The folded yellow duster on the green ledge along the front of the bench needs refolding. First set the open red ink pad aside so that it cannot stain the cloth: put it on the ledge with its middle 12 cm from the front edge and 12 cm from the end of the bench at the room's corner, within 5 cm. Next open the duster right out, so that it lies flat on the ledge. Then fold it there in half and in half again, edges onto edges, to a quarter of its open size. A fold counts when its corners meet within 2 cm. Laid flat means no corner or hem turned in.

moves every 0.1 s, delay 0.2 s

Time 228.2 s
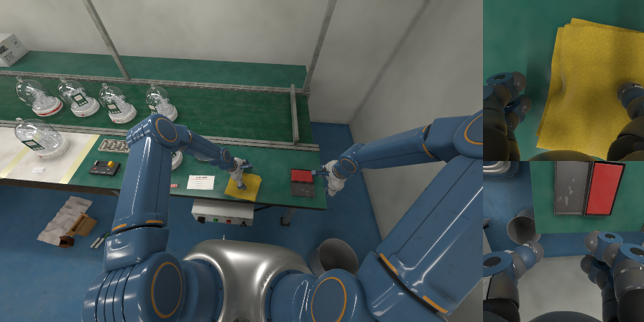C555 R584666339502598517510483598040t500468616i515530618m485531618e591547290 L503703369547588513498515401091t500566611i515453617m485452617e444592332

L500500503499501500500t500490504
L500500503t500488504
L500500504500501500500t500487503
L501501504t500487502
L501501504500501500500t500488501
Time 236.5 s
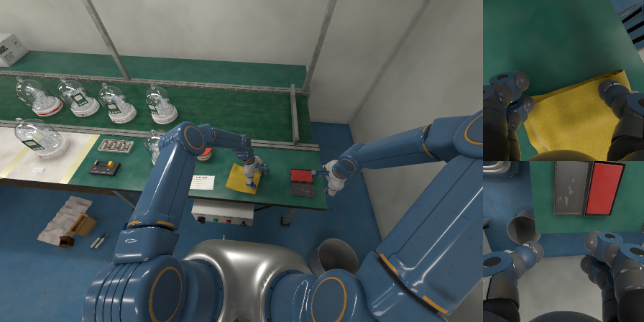C555 R584666339502598517510483598040t500468616i515530618m485531618e591547290 L520698364539589477448501415069t500547616i515456617m485456617e458597333

L492495505i500493500
hold
hold
L499500502500494502500t500499500i500501500m500502500
L497500506499486503500t500495500i500504500m500505500
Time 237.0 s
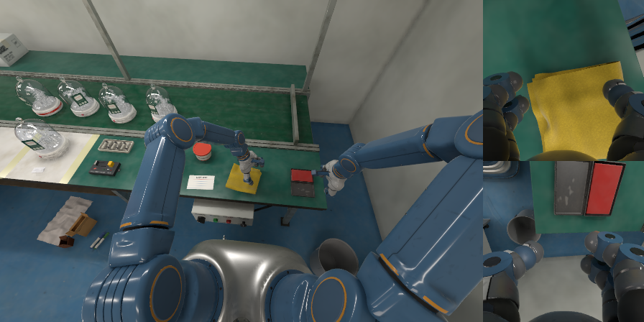C555 R584666339502598517510483598040t500468616i515530618m485531618e591547290 L515694366542589483459502409082t500553616i515449617m485449617e454593333

L496500509498480504500t500499500i500501500m500502500
L496500510498477506500t500495500i500504500m500505500
L496500510498475507500t500501500i500500499m500499500
L496500511498474506500i500500499
L495500511498474506500i500499500
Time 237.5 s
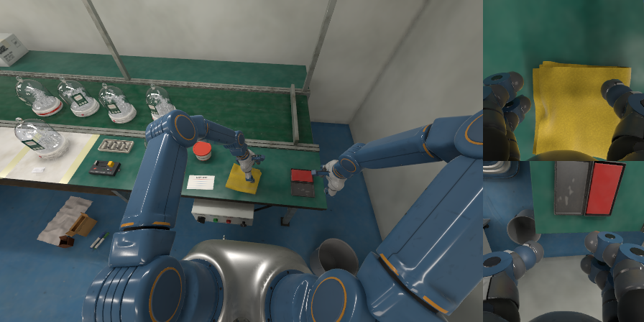C555 R584666339502598517510483598040t500468616i515530618m485531618e592547290 L514694371538592494490497400076t500550616i515451617m485452617e460587333

L495501511497475506500t500501500
L496501511497475506500
L496501511498474507500
L496500511498474507500
L495500511498475506500
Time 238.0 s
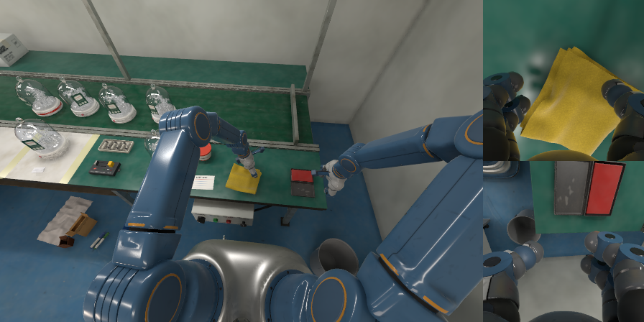C555 R584666339502598517510483598040t500468616i515530618m485531618e591547290 L511695377527596505540494408078t500551616i515450617m485451617e472583331

L495500511498475506500
L496501510498475507500
L497500510498477506500
L497500509498479505500
L496500507498484504500
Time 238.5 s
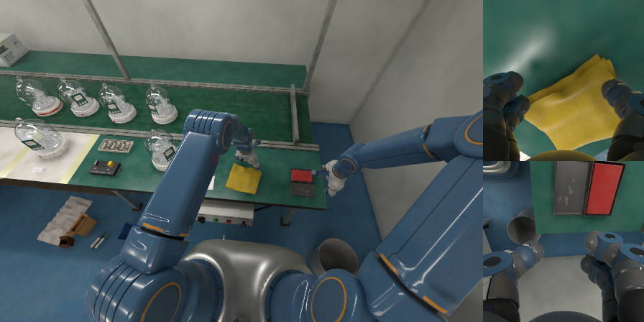C555 R584666339502598517510483598040t500468616i515530618m485531618e591547290 L509695383511599511578498438078t500551616i515450617m485451617e485585328

L498500505499489503500
L499501502500494502500
L500500500
hold
hold
